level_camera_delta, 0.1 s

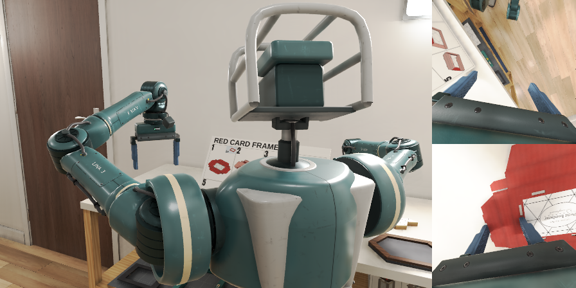R 539 471 1204, 7 100 -5, -81 9 58, 65. L -175 260 941, 0 100 0, -92 0 -39, 110. Base. Camera 1287, 0 21 98, 100 -1 0

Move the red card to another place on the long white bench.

R500511501493500490493 L501501503500500500500 B500500500
